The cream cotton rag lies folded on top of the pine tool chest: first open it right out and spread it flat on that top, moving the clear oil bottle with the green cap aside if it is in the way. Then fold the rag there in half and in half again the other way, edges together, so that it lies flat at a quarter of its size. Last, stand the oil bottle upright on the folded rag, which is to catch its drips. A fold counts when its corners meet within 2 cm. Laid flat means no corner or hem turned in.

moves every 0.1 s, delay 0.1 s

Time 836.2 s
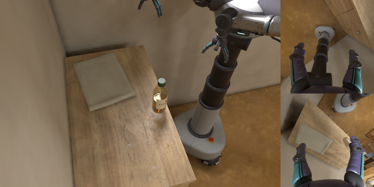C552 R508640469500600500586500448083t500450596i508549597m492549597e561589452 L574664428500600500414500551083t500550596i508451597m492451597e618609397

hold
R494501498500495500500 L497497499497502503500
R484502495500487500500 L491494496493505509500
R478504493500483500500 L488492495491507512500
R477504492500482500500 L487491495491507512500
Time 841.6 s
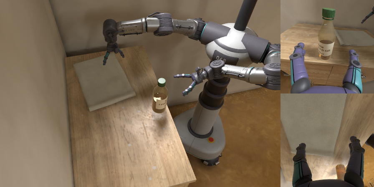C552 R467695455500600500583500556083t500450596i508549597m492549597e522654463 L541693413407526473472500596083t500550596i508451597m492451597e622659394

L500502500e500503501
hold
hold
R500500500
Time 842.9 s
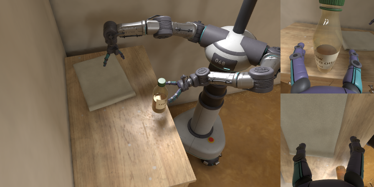C552 R467697455500600500583500556083t500450596i508549597m492549597e522656463 L525699408407525472471500596083t500550596i508451597m492451597e612667398

L485504496
L493502498
hold
hold
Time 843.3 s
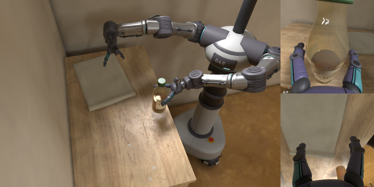C552 R467697455500600500583500556083t500450596i508549597m492549597e522656463 L519700406407525472471500596083t500550596i508451597m492451597e608670400

Lt500499500i500501500m500501500
Lt500495500i500505500m500505500
Li500505500m500505500
Lt500495500i500505500m500505500
Lt500496500i500504500m500504500
Lt500496500i500504500m500504500
Li500504500m500504500
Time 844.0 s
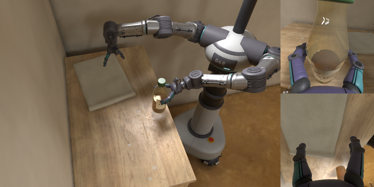C552 R467697455500600500583500556083t500450596i508549597m492549597e522656463 L519700406407525472471500596073t500543596i508458597m492458597e608670400

L500500500t500497500i500504500m500504500
Li500504500m500504500
Lt500497500i500504500m500504500
Lt500497500i500504500m500504500
Lt500497500i500504500m500504500
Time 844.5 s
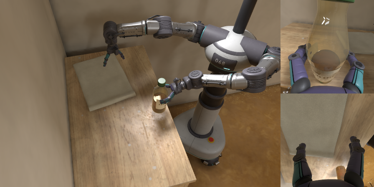C552 R467697455500600500583500556083t500450596i508549597m492549597e522656463 L519700406407525472471500596063t500538596i508464597m492464597e608670400

Lt500497500i500504500m500499500
Lt500497500i500505500m500499500
Lt500497500i500500499
Li500503500m500503500
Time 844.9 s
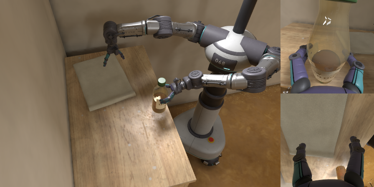C552 R467697455500600500583500556083t500450596i508549597m492549597e522656463 L519700406407525472471500596059t500536596i508467597m492464597e608670400

Lt500484499i500514499m500514500
Lt500472495i500524497m500524498
Lt500467491i500528495m500527496
Lt500467491i500529494m500527495
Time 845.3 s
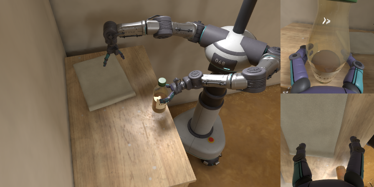C552 R467697455500600500583500556083t500450596i508549597m492549597e522656463 L519700406407525472471500596054t500533596i508468596m492467597e608670400

Lt500467490m500527495
hold
hold
L501487495
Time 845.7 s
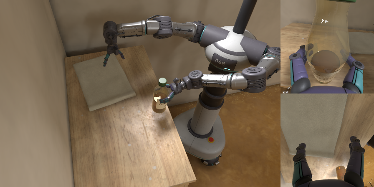C552 R467697455500600500583500556083t500450596i508549597m492549597e522656463 L519700406407525472471500596053t500532596i508468596m492466597e608670400

L503475489
L506475481500498500500t500470489i500529492m500528493
L507482473500495500500t500469489
L509490462500492500500
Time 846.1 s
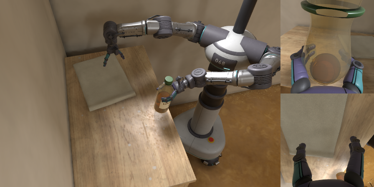C552 R467697455500600500583500556083t500450596i508549597m492549597e522656463 L521692399408525470469500595046t500529595i508472596m492470597e611664400

L511496455500491500500i500527493
L512498452500490500500
L513499452500489499500
L513499452500489499500
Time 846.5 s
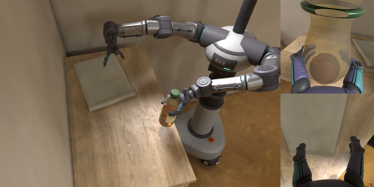C552 R467697455500600500583500556083t500450596i508549597m492549597e522656463 L525690379414526457455500589046t500529595i508472596m492470597e615664397

L512499452500489500500
L512500452500489500500
L512500452500489500500
L512500452500489500500
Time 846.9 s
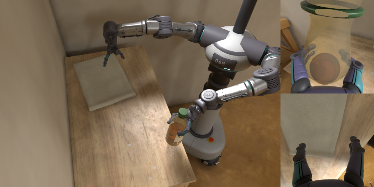C552 R467697455500600500583500556083t500450596i508549597m492549597e522656463 L531691357422526443441500581046t500529595i508472596m492470597e617665395

L512501454500489499500
L510505461500492500500
L508509470500494500500
L506513480
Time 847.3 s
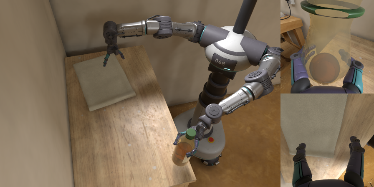C552 R467697455500600500583500556083t500450596i508549597m492549597e522656463 L536693338431527433430500572046t500529595i508472596m492470597e612671397

L503515488
L502515494
L501512498
L501507500
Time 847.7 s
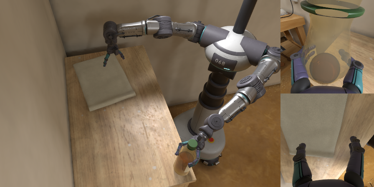C552 R467697455500600500583500556083t500450596i508549597m492549597e522656463 L537699333432527432429500571046t500529595i508472596m492470597e608680398

hold
hold
hold
L500504500
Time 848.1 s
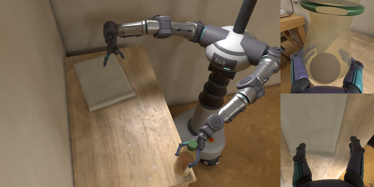C552 R467697455500600500583500556083t500450596i508549597m492549597e522656463 L537700333432526432429500571046t500529595i508472596m492470597e608681398

L499504499
Re500500500
Re500504501
Re500507503 L500503500
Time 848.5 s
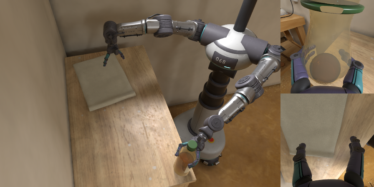C552 R467697455500600500583500556083t500450596i508549597m492549597e522655463 L537700333432526432429500571046t500529595i508472596m492470597e607681399

hold
hold
L500500499500500500500
L500500500
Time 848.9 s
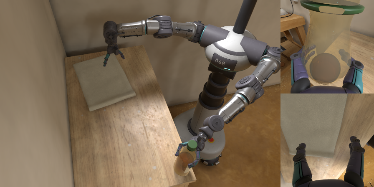C552 R467697455500600500583500556083t500450596i508549597m492549597e522656463 L537700333432526432429500571046t500529595i508472596m492470597e607681399

hold
hold
hold
L500499500
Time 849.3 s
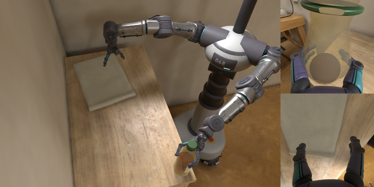C552 R467697455500600500583500556083t500450596i508549597m492549597e522656463 L537700333432527432429500571046t500529595i508472596m492470597e607681399

hold
hold
hold
Lt500475494i500521496m500521496
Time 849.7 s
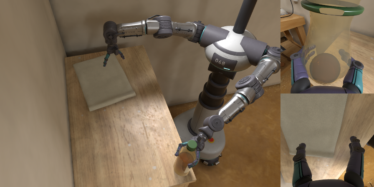C552 R467697455500600500583500556083t500450596i508549597m492549597e522656463 L537699333432527432429500571046t500529595i508472596m492470597e607681399

L500500500t500491499i500507500m500507500
Lt500501500i500500501m500500501
Li500499500m500499500
hold
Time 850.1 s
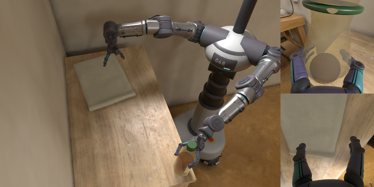C552 R467697455500600500583500556083t500450596i508549597m492549597e522656463 L537700333432526432429501571051t500532595i508470597m492468597e607681399

Lt500499500m500499500
Lt500501500i500499500m500498500
Lt500506500i500494500m500494500
Lt500510500i500489500m500491500
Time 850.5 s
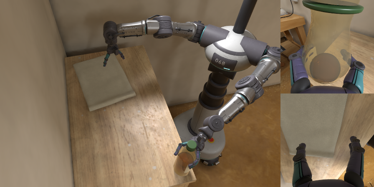C552 R467697455500600500583500556083t500450596i508549597m492549597e522656463 L537700333432526432429500571054t500533595i508469596m492467597e607681399

Lt500512500i500488500m500489500
Lt500510500i500489500m500489499
Lt500508500i500491500
Lt500505501m500496500
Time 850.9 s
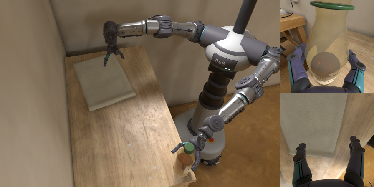C552 R467697455500600500583500556083t500450596i508549597m492549597e522656463 L537700333432526432429500571080t500546596i508455596m492454597e607682399

Lm500498500
Lt500501500
hold
hold
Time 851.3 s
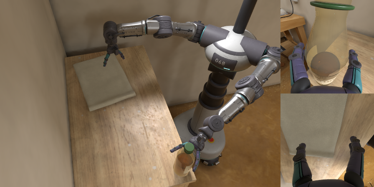C552 R467697455500600500583500556083t500450596i508549597m492549597e522656463 L537700333432526432429500571083t500550596i508451596m492451597e607682399

hold
hold
hold
hold
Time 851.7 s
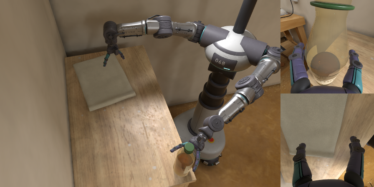C552 R467697455500600500583500556083t500450596i508549597m492549597e522656463 L537700333432526432429500571083t500550596i508451596m492451597e607682399

hold
hold
L501499500501500500500
hold
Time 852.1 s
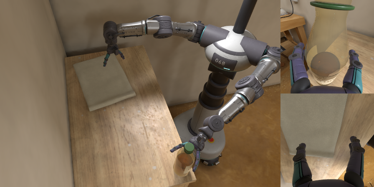C552 R467697455500600500583500556083t500450596i508549597m492549597e522656463 L537700333432527432429500571083t500550596i508451596m492451597e607682399

Re500499500 L500500500e502504498
Re501499500 L500500501e503504497
R499502500500497500500 L503499503
R498505500500493500500 L507499506
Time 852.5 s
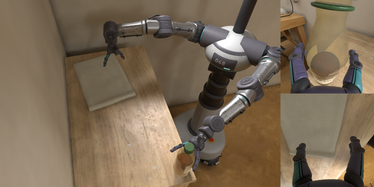C552 R467697455500600500583500556083t500450596i508549597m492549597e522656464 L537700333432527432429500571083t500550596i508451596m492451597e608682398

R498507500500492500500 L509498508500500500500e520483488
R498507499500492500500 L509498509e517485491
R498509499500491500500 L510498511
R496513499500487500500 L515495515
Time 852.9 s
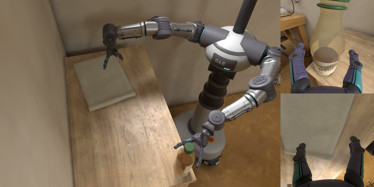C552 R466701455500600500575500566083t500450596i508549597m492549597e521658464 L541699337432527432429500570083t500550596i508451596m492451597e616675393

R495515499500483500500 L520492519
R495516499499482500500 L522490523
R495516499499482500500 L524490526
R495516499500482500500 L526490527
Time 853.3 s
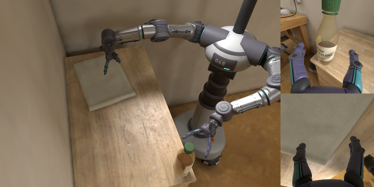C552 R464708454500600500556500583083t500450596i508549597m492549597e519662464 L549695345432527432429500570083t500550596i508451596m492451597e628668389

R495517499500482500500 L528489529
R494517499500482501500 L529488530
R495513499500485501500 L525490526
R498506500500492500500 L513495514
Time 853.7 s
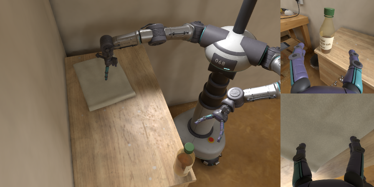C552 R462715453500600500532500595083t500450596i508549597m492549597e516668465 L562690358432527432429500570083t500550596i508451596m492451597e642661389

R500502500 L503499504
hold
hold
R500505500
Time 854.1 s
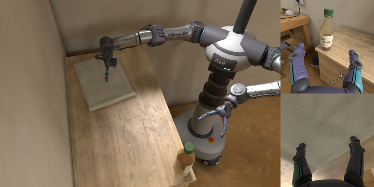C552 R461716453500600500527500596083t500450596i508549597m492549597e516669466 L564690360432527432429500570083t500550596i508451596m492451597e645660389

R500510500
R500510500
R500508500
hold
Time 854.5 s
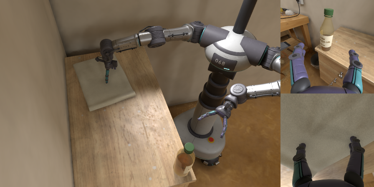C552 R461720453500600500528500596083t500450596i508549597m492549597e515671465 L564690360432527432429500570083t500550596i508451596m492451597e645660389

R500501500
hold
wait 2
R501501500
hold
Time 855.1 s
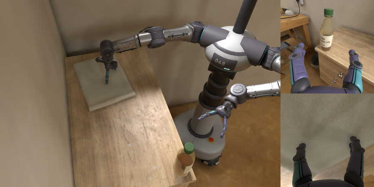C552 R461721453500600500528500596083t500450596i508549597m492549597e515671465 L564690360432527432429500570083t500550596i508451596m492451597e645660389

R500501500
R500502500
R500503500
R500502500
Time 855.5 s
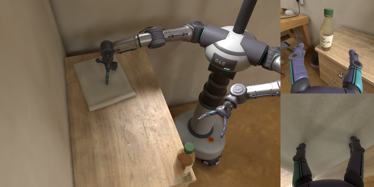C552 R461722453500600500528500596083t500450596i508549597m492549597e515671465 L564690360432527432429500570083t500550596i508451596m492451597e645660389

R500501501
hold
R500501500
hold
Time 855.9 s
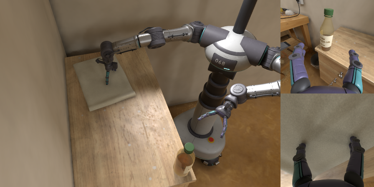C552 R461722453500600500528500596083t500450596i508549597m492549597e515672465 L564690360432527432429500570083t500550596i508451596m492451597e645660389

hold
R503501498500505500500
R506501496500510499500
R509501493500514499500
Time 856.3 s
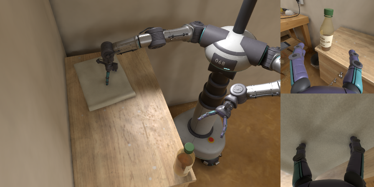C552 R462723453500600500532500595083t500450596i508549597m492550597e516672464 L564690360432527432429500570083t500550596i508451596m492451597e645660389

R510501491500517500500
R510501490500519500500
R510501490500519500500
R509500489500518500500
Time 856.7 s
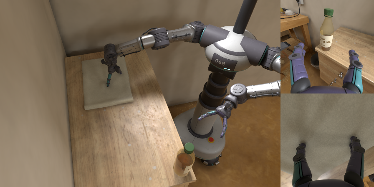C552 R466723449500600500555500583083t500450596i508550597m492550596e519669460 L564690360432527432429500570083t500550596i508451596m492451597e645660389

R509500489500518500500
R509501489500519500500
R509501489500519500500
R508501489500518500500m500499501
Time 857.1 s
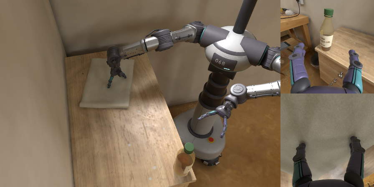C552 R470723444500600500576500565083t500450596i508550597m492550596e523668455 L564690360432527432429500570083t500550596i508451596m492451597e645660389

R507501490500518500500
R507501489500518500500m500498501
R507501489500518500500
R507501489500519500500i500499500m500498500
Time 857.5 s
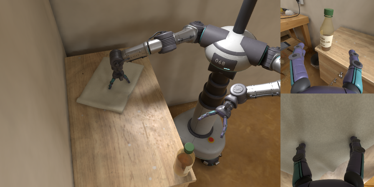C552 R473723439500600500591500542083t500450596i508550597m492550597e526668452 L564690360432527432429500570083t500550596i508451596m492451597e645660389

R506501490500519500500
R506501489500518500500
R506501489500518500500
R505501489500519500500
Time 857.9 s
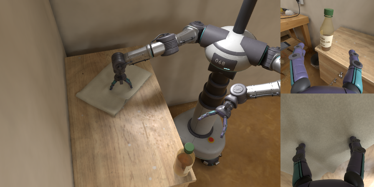C552 R476723435500600500599500515083t500449596i508548597m492549597e528668449 L564690360432527432429500570083t500550596i508451596m492451597e645660389

R505500489500519500500i500501500
R505500490500518500500
R505501490499518500500
R505501490500518500500
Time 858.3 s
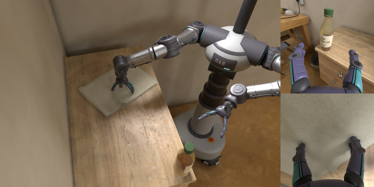C552 R478723430500600500599500487083t500449596i508549597m492549597e530670447 L564690360432527432429500570083t500550596i508451596m492451597e645660389

R504500490500518500500m500500501
R504501490500518500500t500502501
R504501490500518500500
R504500490500518500500
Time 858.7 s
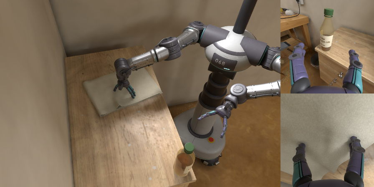C552 R480723426501600500592499461083t500450596i508550597m492549597e531671446 L564690360432527432429500570083t500550596i508451596m492451597e645660389

R504501490500519500500
R505501491500519500500m500500499
R505501491500518500500
R504501491500518500500
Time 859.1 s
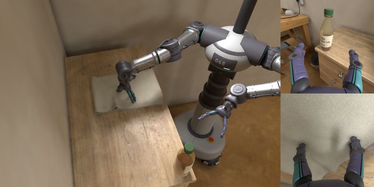C552 R482722421501600500577499437083t500450596i508550597m492549597e532673445 L564690360432527432429500570083t500550596i508451596m492451597e645660389

R504501491500518500500
R504501492501518500500
R504500492500518500500
R504500492500518500500m500501500
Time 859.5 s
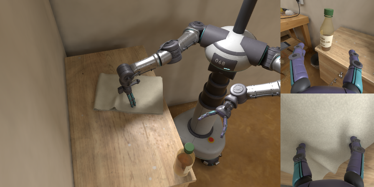C552 R484723418500600500557500418083t500450596i508550597m492549596e532675444 L564690360432527432429500570083t500550596i508451596m492451597e645660389

R505501492500518500500
R505501493500518500500
R505500493500518500500
R505501493500518500500
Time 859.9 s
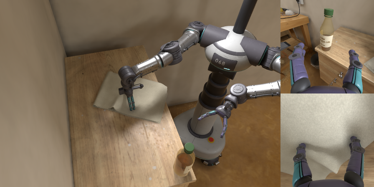C552 R486722414500600500533500405083t500450596i508549597m492549597e533676444 L564690360432527432429500570083t500550596i508451596m492451597e645660389

R506501493500518500500
R506500494500518500500
R506501494500518500500
R506501494500518500500
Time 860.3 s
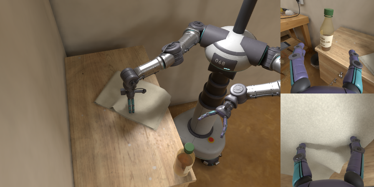C552 R488722411500600500505500400083t500450596i508549597m492549597e534676443 L564690360432527432429500570083t500550596i508451596m492451597e645660389

R506500494500517500500
R504501497500511500500m500500501
R501501499t500501500
hold
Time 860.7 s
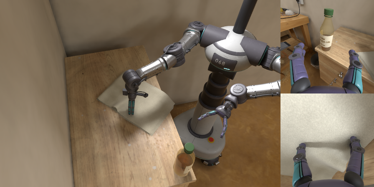C552 R490722409500600500485500401083t500450596i508549597m492550597e536676441 L564690360432527432429500570083t500550596i508451596m492451597e645660389

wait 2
Rm500500499
hold
R500501500501502500500m500500499
R500501501501508500500
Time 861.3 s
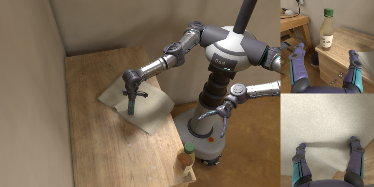C552 R490722409500600499485499401083t500450596i508549597m492549597e535676441 L564690360432527432429500570083t500550596i508451596m492451597e645660389

R500501501501514500500
R500501501501516500500m500499500
R500502501500514500500
R500502501500508500500m500498501
